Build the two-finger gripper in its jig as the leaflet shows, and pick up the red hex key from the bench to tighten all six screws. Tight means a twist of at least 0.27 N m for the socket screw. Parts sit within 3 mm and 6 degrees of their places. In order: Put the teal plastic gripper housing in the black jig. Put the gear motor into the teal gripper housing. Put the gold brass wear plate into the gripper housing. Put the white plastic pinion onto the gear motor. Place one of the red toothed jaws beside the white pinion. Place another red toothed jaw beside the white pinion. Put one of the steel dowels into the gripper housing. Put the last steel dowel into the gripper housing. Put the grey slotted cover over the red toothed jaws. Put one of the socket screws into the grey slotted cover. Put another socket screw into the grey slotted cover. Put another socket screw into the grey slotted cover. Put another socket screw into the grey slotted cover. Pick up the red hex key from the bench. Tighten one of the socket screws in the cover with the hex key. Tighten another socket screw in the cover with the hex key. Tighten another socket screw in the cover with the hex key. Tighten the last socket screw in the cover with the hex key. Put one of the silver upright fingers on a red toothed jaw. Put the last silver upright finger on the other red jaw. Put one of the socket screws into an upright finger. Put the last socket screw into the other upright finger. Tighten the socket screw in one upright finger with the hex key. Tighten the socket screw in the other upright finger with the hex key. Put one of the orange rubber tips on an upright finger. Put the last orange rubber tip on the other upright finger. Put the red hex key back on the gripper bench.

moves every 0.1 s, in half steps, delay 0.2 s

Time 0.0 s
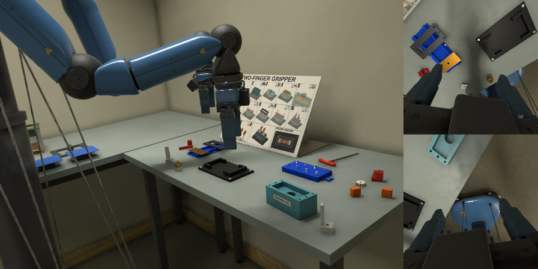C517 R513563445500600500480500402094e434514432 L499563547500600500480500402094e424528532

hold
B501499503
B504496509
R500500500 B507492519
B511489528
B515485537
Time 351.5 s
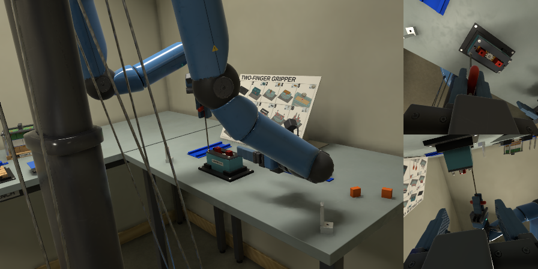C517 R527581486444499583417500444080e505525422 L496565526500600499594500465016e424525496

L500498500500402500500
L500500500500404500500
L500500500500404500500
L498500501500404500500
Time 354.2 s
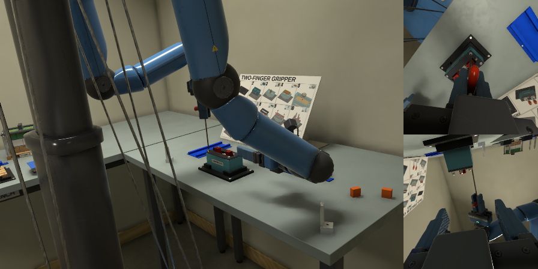C517 R527581486444499583417500444080e505525422 L495565526500600500533500594016e424525495

hold
L500500500
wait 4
L500502500
hold
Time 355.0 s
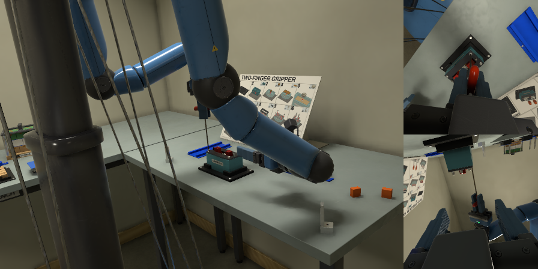C517 R527581486444499583417500444080e505525422 L496565526500600500533500594016e424525496

L500502500
L500504500
L500504500
L500504500500502500500
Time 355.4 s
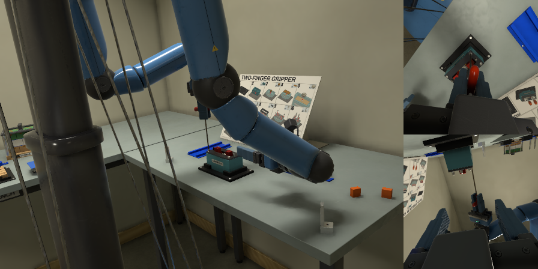C517 R527581486444499583417500444080e505525422 L496566526501600500533500594016e424525496

L500502500500512500500
L500502500500520500500
L500502500500514500500
hold
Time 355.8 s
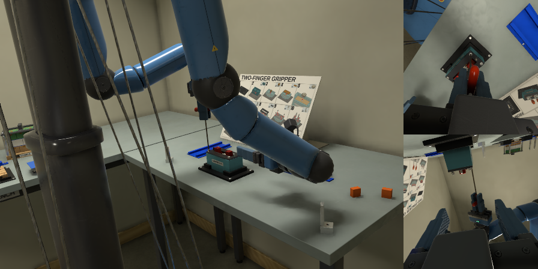C517 R527581486444499583417500444080e505525422 L496566526500600500539500592016e424525496

hold
L500502500500516500500
L500502500500532500500
L498502501500550500500
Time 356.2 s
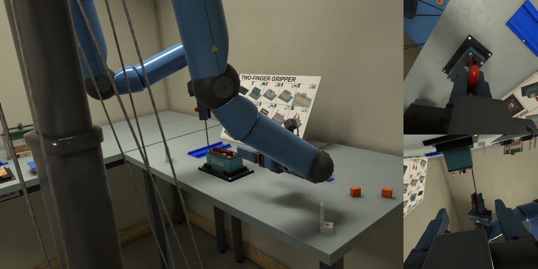C517 R527581486444499583417500444080e505525422 L496566526500600500544500590016e424525496

L498502501500568500500
L498502501500586500500
L500502500500598500500
L498502501502604499500
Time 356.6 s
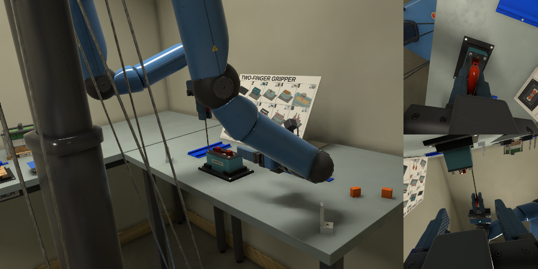C517 R527581486444499583417500444080e505525422 L496566526500600499578500562016e424525496

L498502501502604499500
L498502501501604502500
L500502500501604502500
L498502501503604500500
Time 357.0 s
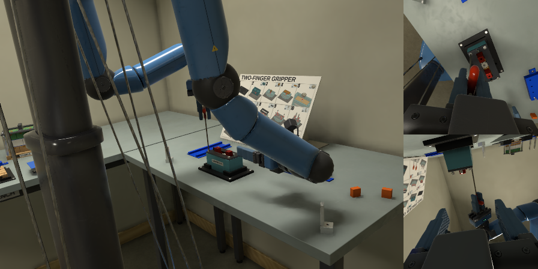C517 R527581486444499583417500444080e505525422 L496566526501600499599499489016e424525495

L498502501502604499500
L498502501500602500500
L500502500503602500500
L500502500503604500500
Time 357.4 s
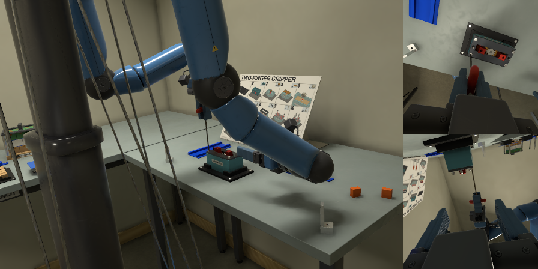C517 R527581486444499583417500444080e505525422 L496566526501600499553499416016e424525496

L500502503501604502500
L500502503500602500500
L498502501502602499500
L500502500502604499500
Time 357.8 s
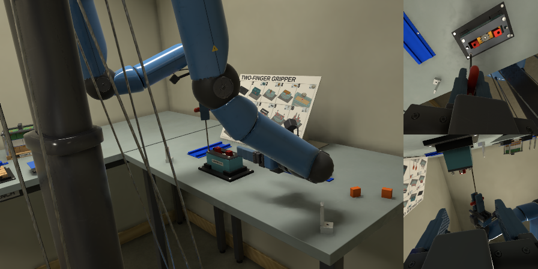C517 R527581486444499583417500444080e505525422 L496566526500600499477499403016e424525496

L500502500503604500500
L500502500503602500500
L498502501502602499500
L500502503500604500500
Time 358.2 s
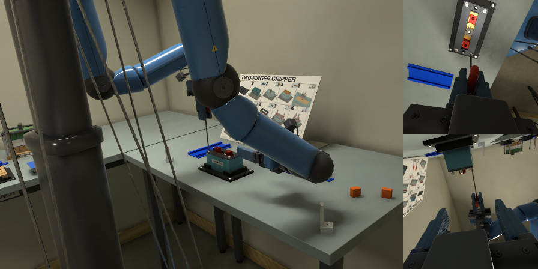C517 R527581486444499583417500444080e505525422 L496566526500600500420500440016e424525496

L500502503500604500500
L498502501502602499500
L500502500502600499500
L500502500503590500500
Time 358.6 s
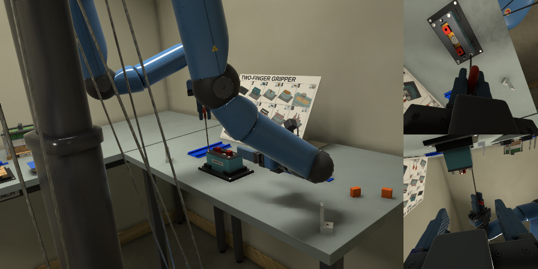C517 R527581486444499583417500444080e505525422 L496566526501600499401501515016e424525496

L500502500503578500500
L500502503502558499500
L500500503500538500500
L500498503500520500500
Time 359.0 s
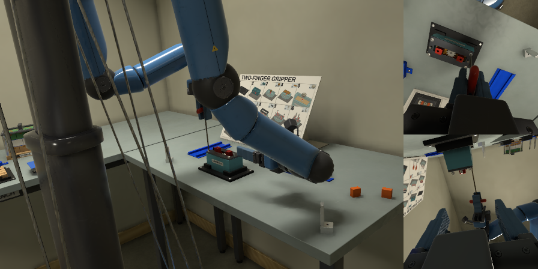C517 R527581486444499583417500444080e505525422 L496566526500600499433501574016e424525496

L498494501
L500492500
L500492500503498500500
L500494500502486499500
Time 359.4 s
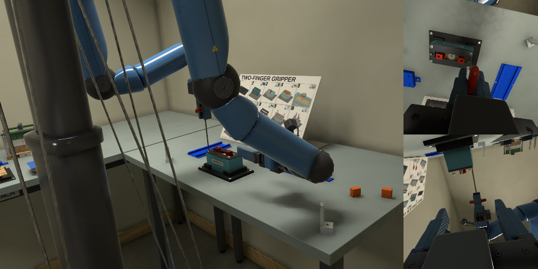C517 R527581486444499583417500444080e505525422 L496565526500600499440501580016e424525496

L499498498500470500500
L500500500500452500500
L500500500500436500500
L500500500498420501500
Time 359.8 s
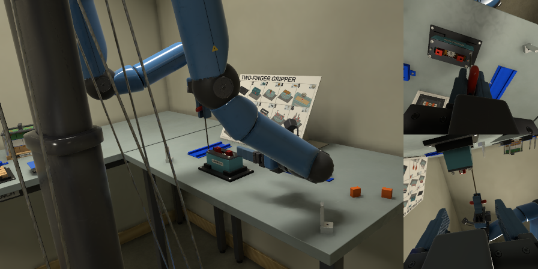C517 R527581486444499583417500444080e505525422 L496565526501600500424500565016e424525496

L500500500498408501500
L500498500500404500500
L500498500500404500500
L499500498500402500500
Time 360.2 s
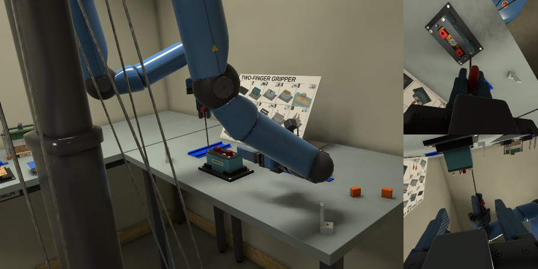C517 R527581486444499583417500444080e505525422 L496565526500600500401500512016e424525496

L500500500500402500500
L500500500500404500500
L500500500500404500500
L500500500498402501500
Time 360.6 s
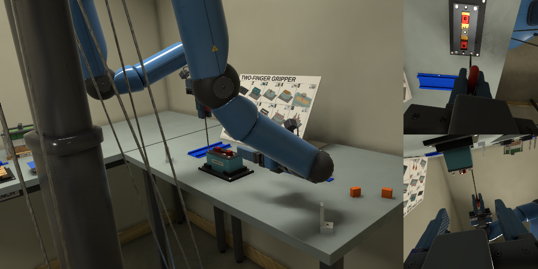C517 R527581486444499583417500444080e505525422 L496565526501600500419500441016e424525496

L500498500498402501500
L500498500500402500500
L500498500500402500500
L499500498500404500500
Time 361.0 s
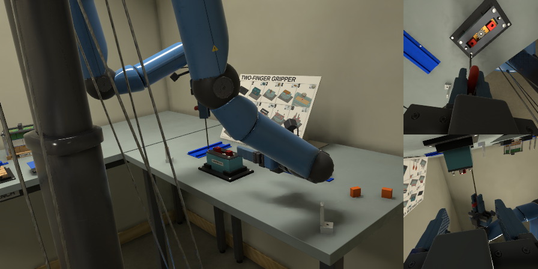C517 R527581486444499583417500444080e505525422 L496565526500600500481500402016e424525496

L500500500500402500500
L500500500500402500500
L500500500500402500500
L500500500500402500500
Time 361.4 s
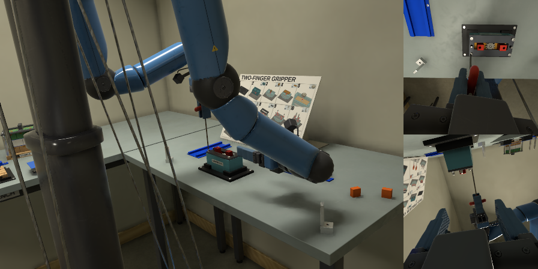C517 R527581486444499583417500444080e505525422 L496565526500600500553500415016e424525496

L500498500500404500500
L500498500499404498500
L500500500499402498500
L500500500498402501500
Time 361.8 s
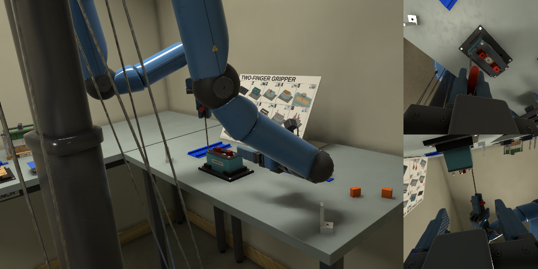C517 R527581486444499583417500444080e505525422 L496565526500600500597500474016e424525496

L499500498498402501500
L499498498500402500500
L500498500500404500500
L500500500500414500500
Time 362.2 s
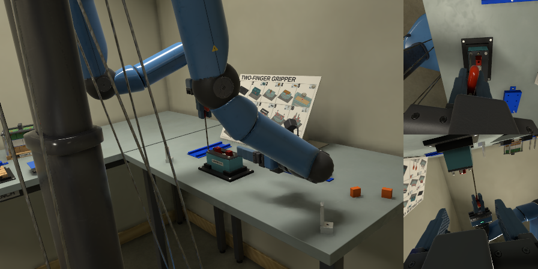C517 R527581486444499583417500444080e505525422 L496565526500600499583500556016e424525496

L500500500500428500500
L500500500500446500500
L500500500500462500500
L500500500500480500500
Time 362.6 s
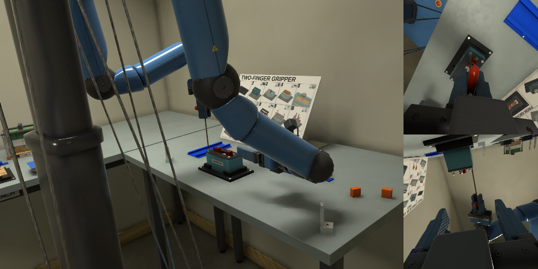C517 R527581486444499583417500444080e505525422 L496565526501600499545500589016e424525496

hold
L499502498
hold
L500500500
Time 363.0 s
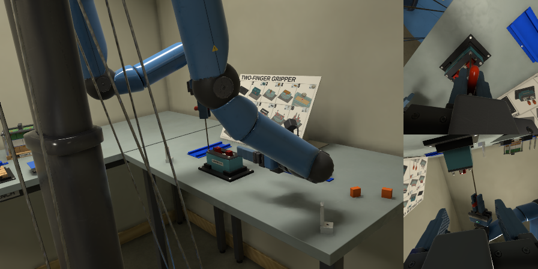C517 R527581486444499583417500444080e505525422 L496565526501600499533500594016e424525496

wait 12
L497498500
hold
hold
hold
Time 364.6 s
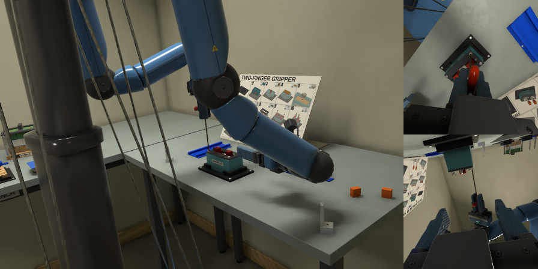C517 R527581486444499583417500444080e505525422 L495565526501600499533500594016e424525495

hold
hold
hold
L502500499
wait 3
L500502500
hold
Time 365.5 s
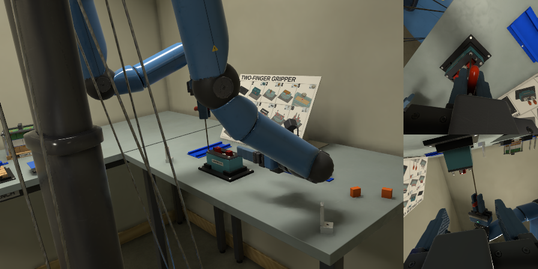C517 R527581486444499583417500444080e505525422 L496565526501600499533500594016e424525496

L498502501
L500504500
L500504500
L500504500500502500500
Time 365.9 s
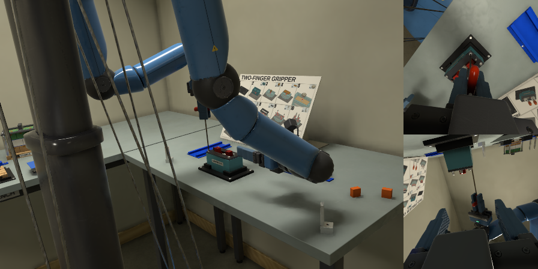C517 R527581486444499583417500444080e505525422 L496566526501600499533500594016e424525496

L500502500500512500500
L500502500500520500500
L500502500500514500500
hold
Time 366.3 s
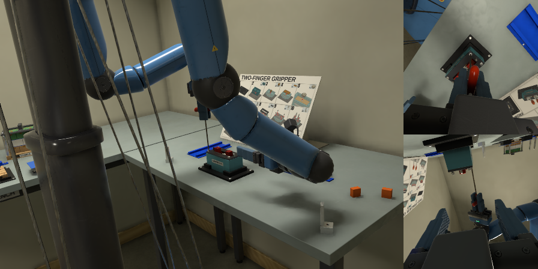C517 R527581486444499583417500444080e505525422 L496566526501600499539500592016e424525496

L498502501500502500500
hold
hold
L500502500501512502500
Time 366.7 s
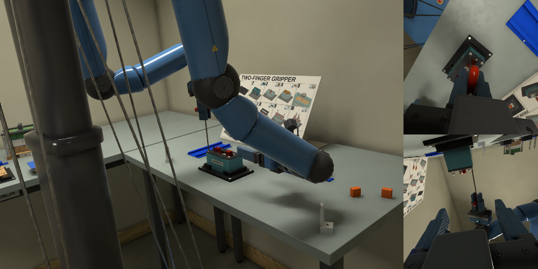C517 R527581486444499583417500444080e505525422 L496566526501600499543501590016e424525496

L500502500501528502500
L497502500500546500500
L497502500500562500500
L497502500500578500500
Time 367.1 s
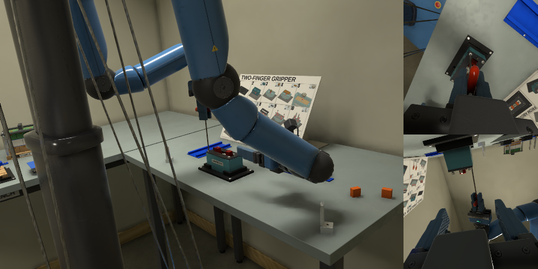C517 R527581486444499583417500444080e505525422 L496566526500600499556500583016e424525496

L498502501500588500500
L498502501501592502500
L500502500501594502500
L498502501503594500500
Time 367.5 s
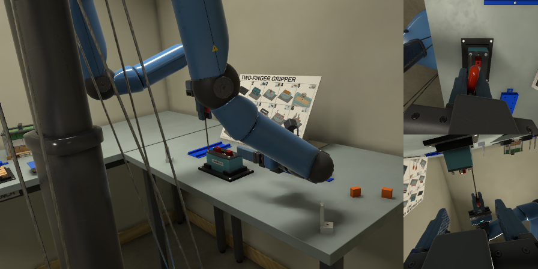C517 R527581486444499583417500444080e505525422 L496566526501600499593500536016e424525495

L498502501502594499500
L498502501500594500500
L498502501501594502500
L498502501503592500500
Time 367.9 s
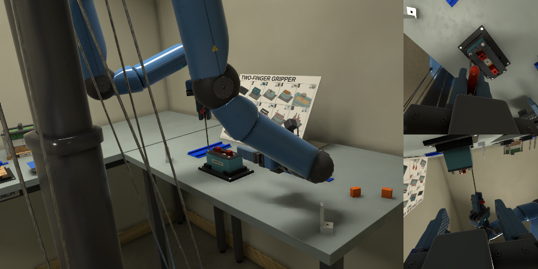C517 R527581486444499583417500444080e505525422 L496566526501600499590499457016e424525495

L498502501503592500500
L498502501501594502500
L498502501501594502500
L498502501503592500500
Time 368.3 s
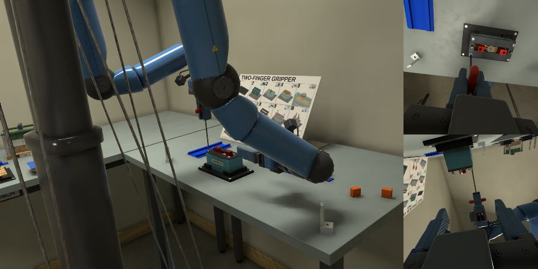C517 R527581486444499583417500444080e505525422 L496566526501600499540499408016e424525496

L498502501502590499500
L498502501500582500500
L500502500501570502500
L500502500501552502500
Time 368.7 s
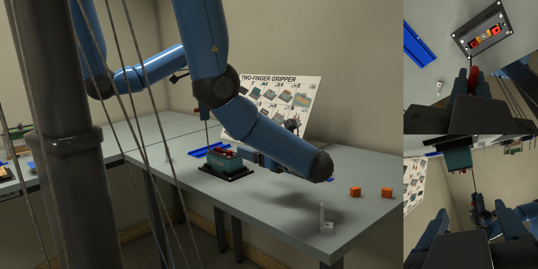C517 R527581486444499583417500444080e505525422 L496566526501600499481499402016e424525495

L498502501501534502500
L498502501500518500500
hold
hold
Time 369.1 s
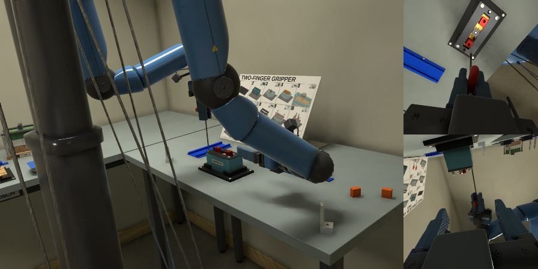C517 R527581486444499583417500444080e505525422 L496566526500600499448500415016e424525496

L500502500503518500500
L500502500503538500500
L498502501500544500500
L498502501500542500500
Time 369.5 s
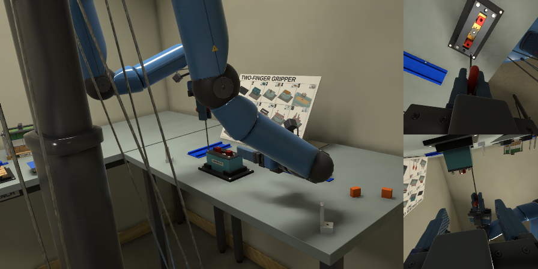C517 R527581486444499583417500444080e505525422 L496566526501600500435500424016e424525495

L498502501501528502500
hold
hold
L498502501500510500500
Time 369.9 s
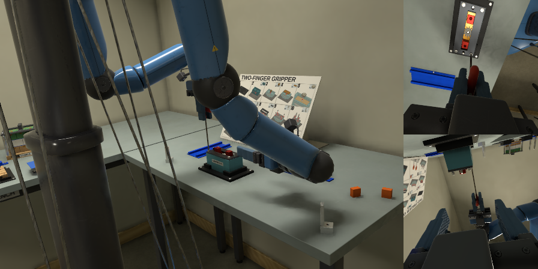C517 R527581486444499583417500444080e505525422 L496566526501600500422500437016e424525496

L498502501500516500500
L500502500501512502500
hold
L498502501500504500500
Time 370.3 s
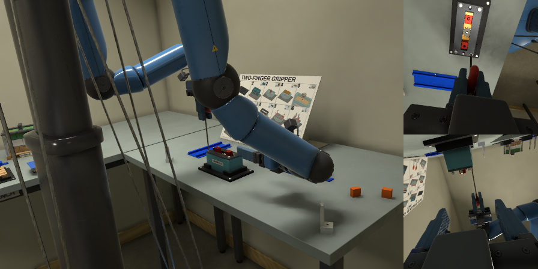C517 R527581486444499583417500444080e505525422 L496566526501600499418500442016e424525496

hold
hold
L500502500501510502500
L500502500501516502500
